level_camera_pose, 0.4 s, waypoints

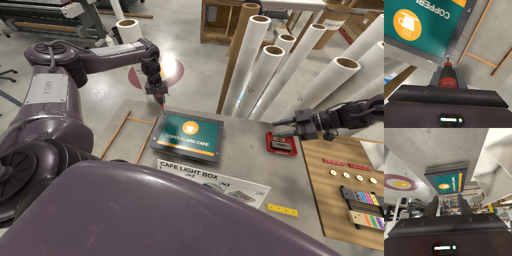R 350 455 284, -67 71 22, -31 -1 -95, 47. L -184 546 538, 0 100 0, -100 0 -8, 29. Base. Head 23 57. Camera 1629, 0 84 54, 100 0 0
R587614321433571522469499405047 L454637385500600500400500492029 B500500500 E500500

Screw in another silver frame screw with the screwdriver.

L454638385500600500414499551000
